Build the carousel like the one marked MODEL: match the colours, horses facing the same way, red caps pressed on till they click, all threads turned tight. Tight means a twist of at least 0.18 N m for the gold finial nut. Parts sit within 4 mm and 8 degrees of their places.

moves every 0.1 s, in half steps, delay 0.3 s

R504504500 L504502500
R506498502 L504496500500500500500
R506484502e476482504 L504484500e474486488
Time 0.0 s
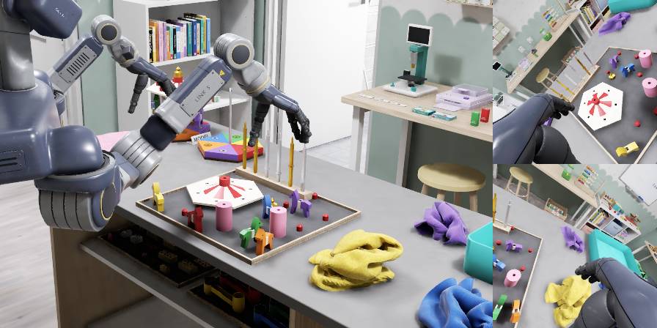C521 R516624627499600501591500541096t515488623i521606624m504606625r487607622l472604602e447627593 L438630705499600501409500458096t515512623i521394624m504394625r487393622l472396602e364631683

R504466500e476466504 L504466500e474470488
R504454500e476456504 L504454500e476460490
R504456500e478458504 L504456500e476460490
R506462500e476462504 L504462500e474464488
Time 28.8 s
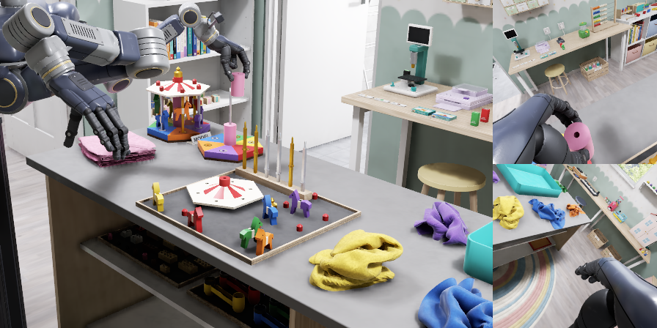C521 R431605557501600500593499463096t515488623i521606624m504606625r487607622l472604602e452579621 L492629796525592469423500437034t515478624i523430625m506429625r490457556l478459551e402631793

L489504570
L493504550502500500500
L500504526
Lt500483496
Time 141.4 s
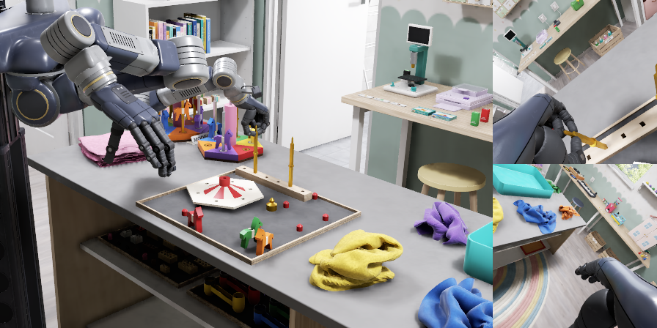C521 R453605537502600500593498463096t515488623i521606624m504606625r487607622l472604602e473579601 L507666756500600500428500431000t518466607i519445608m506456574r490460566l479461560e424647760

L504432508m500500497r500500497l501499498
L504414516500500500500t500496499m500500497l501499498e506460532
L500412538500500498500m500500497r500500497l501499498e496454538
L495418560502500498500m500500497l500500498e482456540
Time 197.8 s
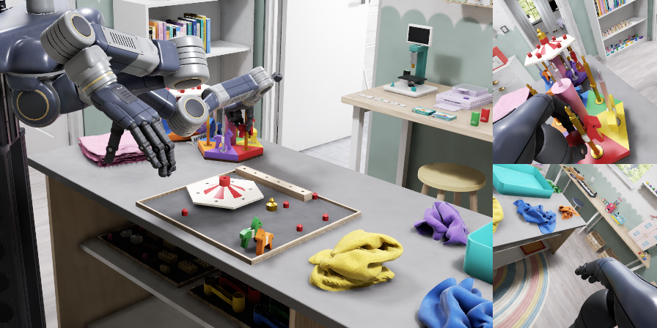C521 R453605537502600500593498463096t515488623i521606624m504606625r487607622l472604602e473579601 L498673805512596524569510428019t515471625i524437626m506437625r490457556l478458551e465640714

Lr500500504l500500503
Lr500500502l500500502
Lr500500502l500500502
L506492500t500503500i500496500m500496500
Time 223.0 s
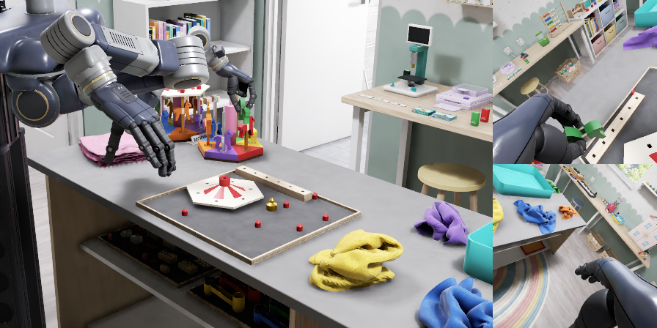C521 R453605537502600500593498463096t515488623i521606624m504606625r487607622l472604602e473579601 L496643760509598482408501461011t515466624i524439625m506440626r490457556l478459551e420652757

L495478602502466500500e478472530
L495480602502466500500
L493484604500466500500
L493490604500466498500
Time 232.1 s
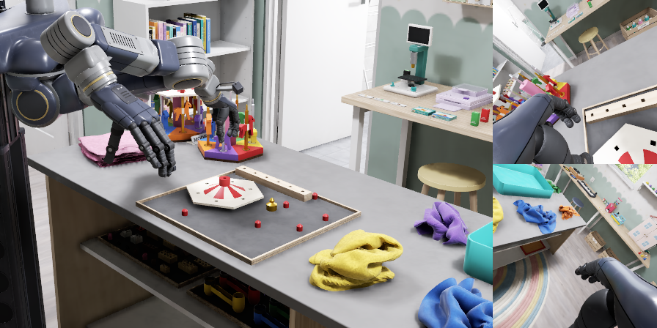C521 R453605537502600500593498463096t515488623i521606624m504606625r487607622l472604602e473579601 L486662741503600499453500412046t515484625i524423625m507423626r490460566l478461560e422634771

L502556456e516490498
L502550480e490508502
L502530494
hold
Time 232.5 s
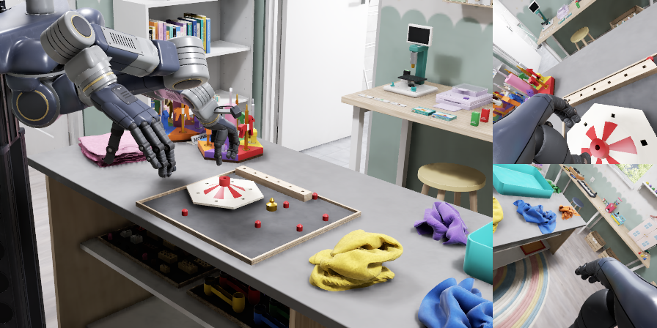C521 R453605537502600500593498463096t515488623i521606624m504606625r487607622l472604602e473579601 L485672723501600500450500414046t515484625i524423625m507423626r490460566l478461560e437631766

hold
hold
L508524498502502502500
L510542496502504502500t500494500i500504500m500505500
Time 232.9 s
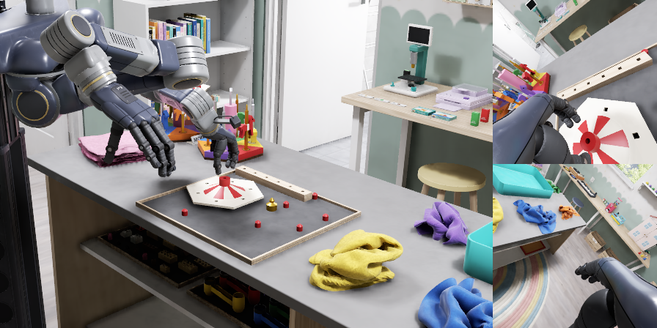C521 R453605537502600500593498463096t515488623i521606624m504606625r487607622l472604602e473579601 L485677722500600499450500414046t515484625i524423625m507423626r490460566l478461560e437632765

L508544496m500506500
L506538498t500494500i500505500
L504524500t500495500i500504500m500506500
Lt500495500i500504500m500506500
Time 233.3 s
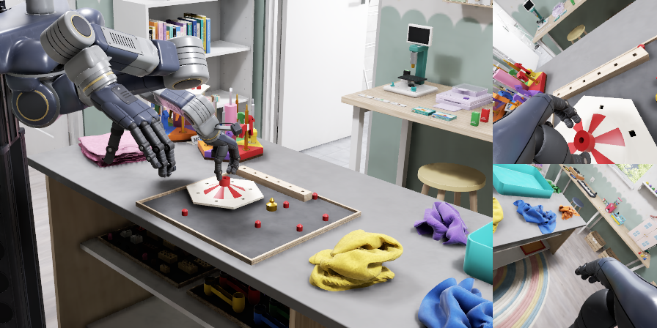C521 R453605537502600500593498463096t515488623i521606624m504606625r487607622l472604602e473579601 L486683721500600500448500414042t515482625i524425625m507425626r490460566l478461560e437633765

Lt500495500i500504500m500506500
Lt500500499i500504500m500506499
Li500504500m500503499
Li500504500m500501499
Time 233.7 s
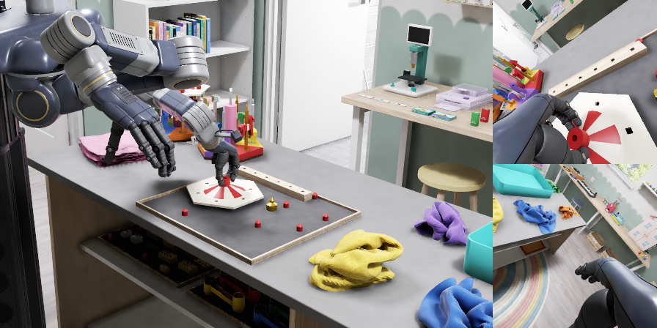C521 R453605537502600500593498463096t515488623i521606624m504606625r487607622l472604602e473579601 L486686721500600500448500414030t515476625i524430625m507432626r490460566l478461560e436635764

Li500504500
Li500504500
Lt500500501i500504500
Li500505500
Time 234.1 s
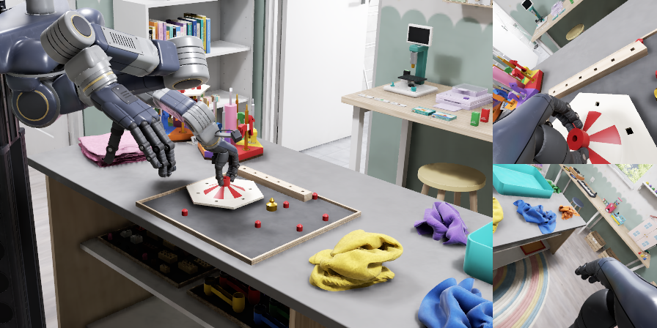C521 R453605537502600500593498463096t515488623i521606624m504606625r487607622l472604602e473579601 L486686721500600500448500414027t515477624i524435625m507434625r490460566l478461560e436635764

Lt500498500i500501500
L504496500t501491498i499503499m500503499r500500498l500499498
L502474500t501489498m500504499r500500497l501500497e490484516
L502450502i499504499l501499497e494476518
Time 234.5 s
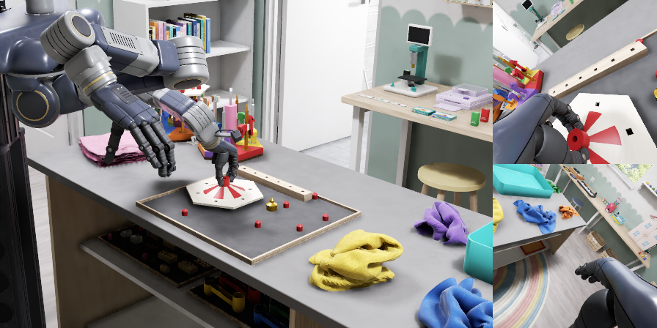C521 R453605537502600500593498463096t515488623i521606624m504606625r487607622l472604602e473579601 L486686721500600500448500414026t515478625i524439626m507434625r490460566l478461560e436635764

L502426508m499505498r500500497l501499497e496462524
L498416522t500494499i500504499m499505499r500500497e496428540
L491420548t499504502i501498501m500498502r500500499l500500499e471394562
L485428570t499501502i501502501m500501502r499500505l500501504e439378567
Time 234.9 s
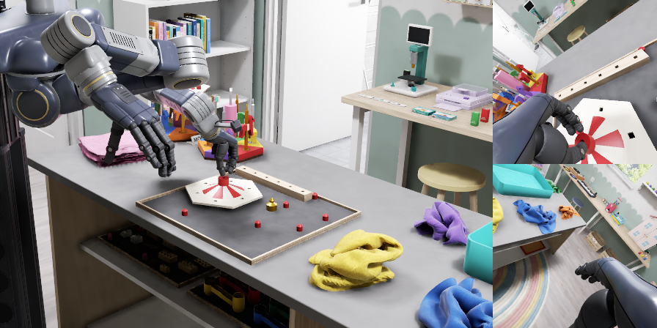C521 R453605537502600500593498463096t515488623i521606624m504606625r487607622l472604602e473579601 L486678722500600500448500414013t516468623i523442625m507438624r491460563l479461557e437633765

L481434580t499500501m501502501e409368565
L479436582t500495500i500505500m500505500e389380553
L479438582t500494500i500506500m500505500e374414535
L481438582t500495500i500505500m500505500e362444524
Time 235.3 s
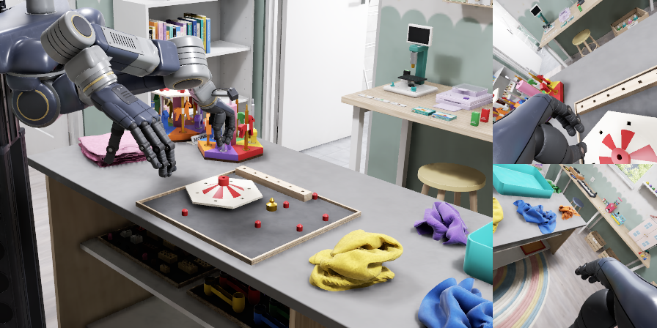C521 R453605537502600500593498463096t515488623i521606624m504606625r487607622l472604602e473579601 L483659734500600500448500414013t515469625i524442626m506439625r490460564l479461557e435612775

L483438582t500495500m500505500e358460514
L483438584t500495500m500505500
L481440588t500495500e368490495
L479450590t500495498i499503499m500503499r500500499e372504489
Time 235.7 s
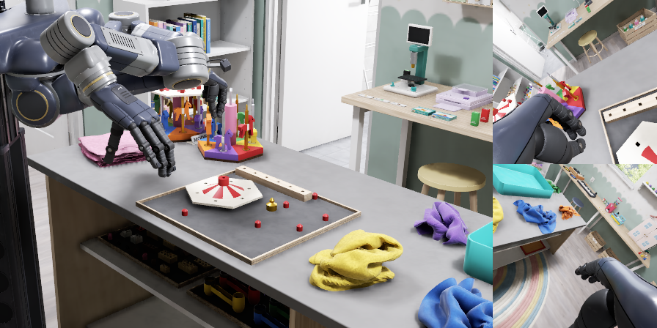C521 R453605537502600500593498463096t515488623i521606624m504606625r487607622l472604602e473579601 L477645752500600500448500415000t515462624i524449626m506445625r490460566l479461560e415593782

L477470598t501487495i498507497m499506497r500500497l500500498e378510481
L477488602t501489496i498506498m499505497l501500497
L477494604t500497499i500502499m500502499r500500497e406574479
L477498606r500500497l501500497e436624479
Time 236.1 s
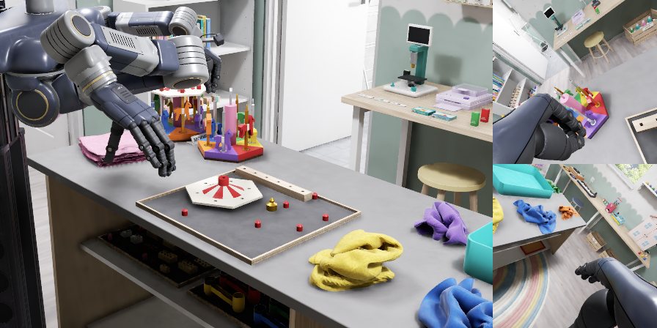C521 R453605537502600500593498463096t515488623i521606624m504606625r487607622l472604602e473579601 L472632772499600500448500415000t515459624i524449626m506449625r490460566l479461559e395590782

L475504608r500500497e458618476
L473506606r500499498l500499498e462584474
L473504604e466554478
L475502602e476542482
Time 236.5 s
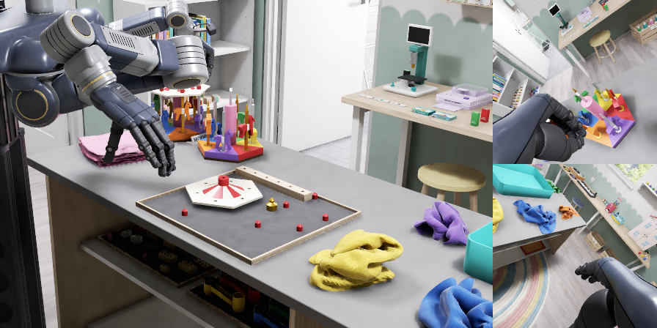C521 R453605537502600500593498463096t515488623i521606624m504606625r487607622l472604602e473579601 L466630796500600500448500415000t515458624i524450625m506450625r490460562l479461556e385605780

L477506598502498500500r500499500e492546484
L481510588e502544486
L485514568e500534488
L491512546e494522490
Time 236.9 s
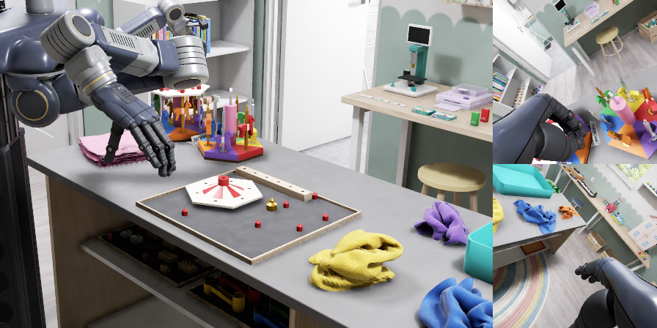C521 R453605537502600500593498463096t515488623i521606624m504606625r487607622l472604602e473579601 L459631819500600500448500414000t515459624i524450625m506450625r490459561l479460554e385618778

L498506522e484512492
Le476506494
hold
hold
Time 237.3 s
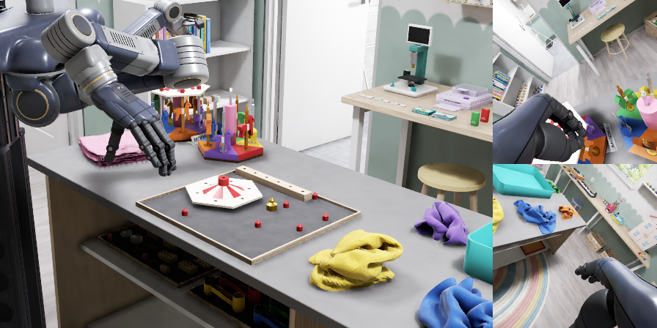C521 R453605537502600500593498463096t515488623i521606624m504606625r487607622l472604602e473579601 L455633833500600500449500414000t515459624i524450625m506450625r490459561l479460554e390624777

hold
L510502476e484520488
L517504450m500501500e494538482
L523516430t500503500i500495501m500494501r500500501l500500501e504556474
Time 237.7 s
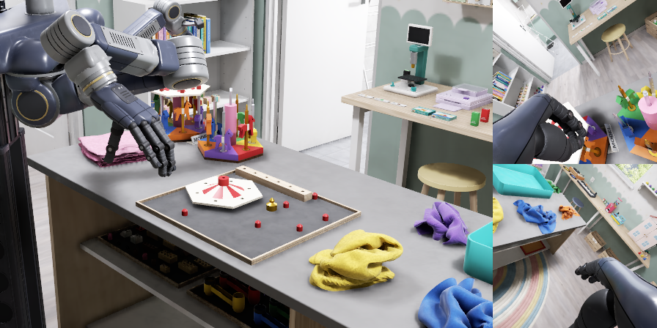C521 R453605537502600500593498463096t515488623i521606624m504606625r487607622l472604602e473579601 L455633833500600500449500414000t515459624i524450625m506450625r490459561l479460554e391625777

L527526416t500516501i501483502m501482501r500501503l501501503e500558470
L529532408t500524500i500478501m501477500r500502504l501502503e488550468
L529534404t500522500i499478499m500479499l500502503e484544470
L529536402m499488500r500500502l500500502e488542470
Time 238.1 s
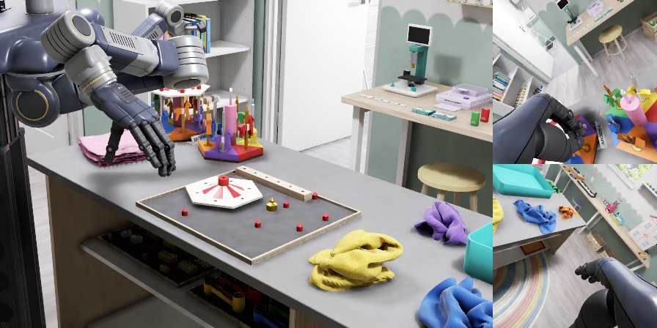C521 R453605537502600500593498463096t515488623i521606624m504606625r487607622l472604602e473579601 L458635821500600501449501414000t515459624i524448626m506447625r490459561l479460555e394632774

L531536402e490540470
L531534402498502502500r500499501l500499501e494536470
L531534402e496534470
L531536402e496530472
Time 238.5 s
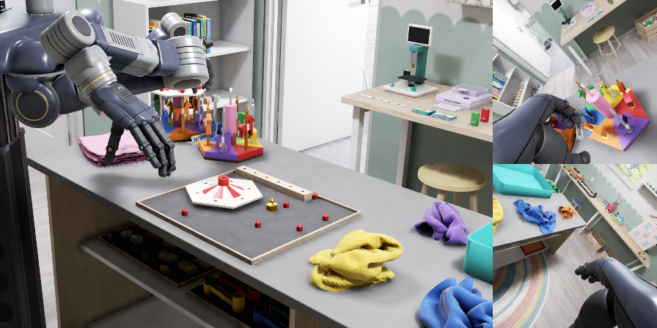C521 R453605537502600500593498463096t515488623i521606624m504606625r487607622l472604602e473579601 L464642800500600501449501414044t515483624i523424625m506424625r490461565l479462559e397642768

L531536402498500500500e496524478
L531536404e502522480
L529536404e508524476
L529534402e514524472
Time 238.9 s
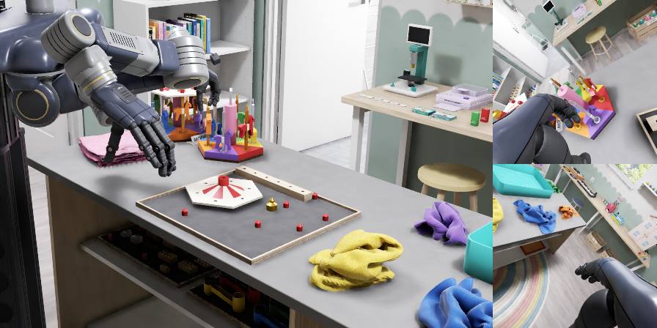C521 R453605537502600500593498463096t515488623i521606624m504606625r487607622l472604602e473579601 L470649778499600501449501414046t515484624i523423625m506423626r490460566l478461559e402648763

L531534402e518510486
L533534402e520468530
L533534402e537428560
L529538404e557418553
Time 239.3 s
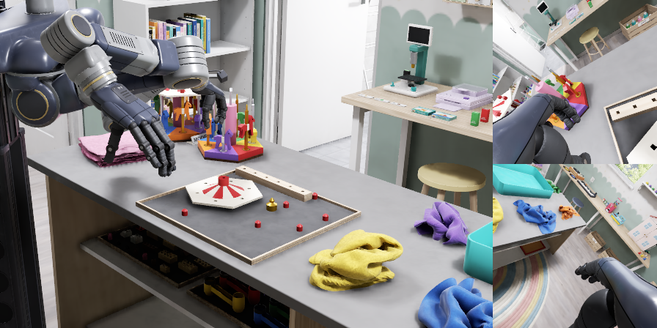C521 R453605537502600500593498463096t515488623i521606624m504606625r487607622l472604602e473579601 L476657756500600501449500414046t515484624i523423625m506423626r490460566l478461559e409652759

L527540408e570430529
L527546416e564448511
L523552430e552460499
L514554456e524476502
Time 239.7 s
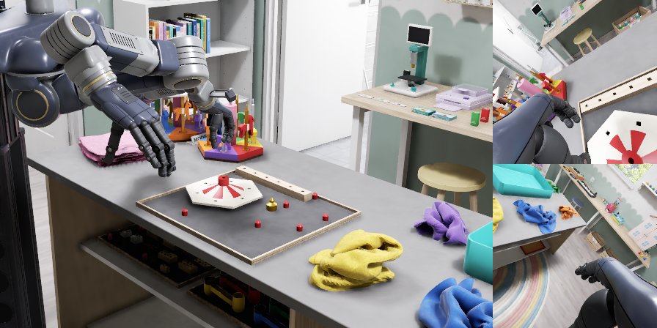C521 R453605537502600500593498463096t515488623i521606624m504606625r487607622l472604602e473579601 L482664734500600501448501414046t515484624i523423625m506423626r490460566l478461559e423640767

L508548482e498494506
L506530494e484502510
L504512498
hold
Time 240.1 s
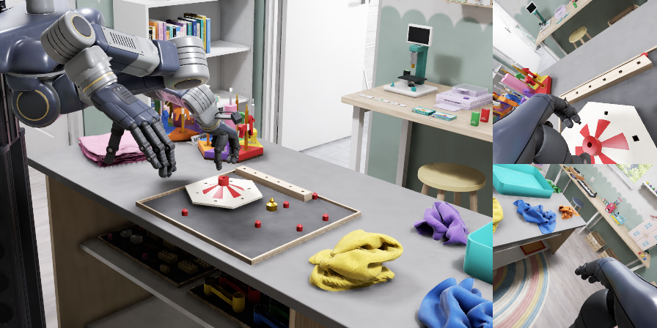C521 R453605536502600500593498463096t515488623i521606624m504606625r487607622l472604602e473579601 L486675721499600501448500414046t515484624i523423625m506423626r490460566l478461559e438631765

hold
L502522502
L498542506500498500500t500495500i500503500m500505499
L498546504t500494500i500504500m500506499
L502540500i500504500
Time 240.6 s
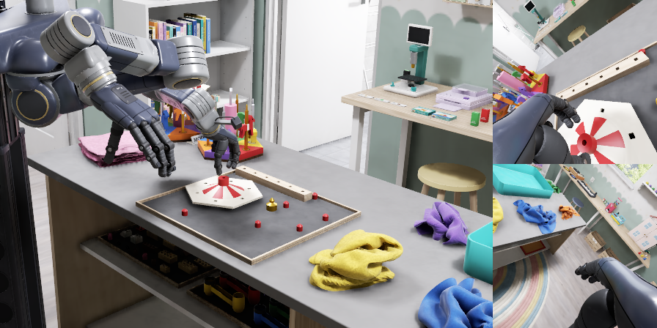C521 R453605537502600500593498463096t515488623i521606624m504606625r487607622l472604602e473579601 L486677721500600500448500414046t515484624i523423625m506423626r490460566l478461559e438631765

L504524500t500496500i500504500m500505500
L504510500t500496500i500504500m500504500
Li500504500m500504500
Lt500496500i500504500m500504500
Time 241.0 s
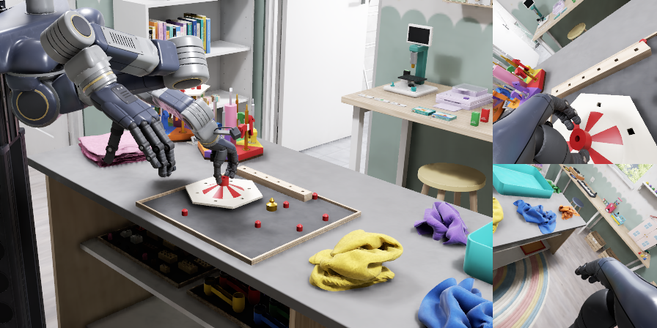C521 R453605537502600500593498463096t515488623i521606624m504606625r487607622l472604602e473579601 L485686722500600500449500414037t515479624i523426625m506428625r490460566l478461559e436635765

Lt500501500i500504500m500504500
Li500504500m500504500
Li500504500m500499500
Li500504500
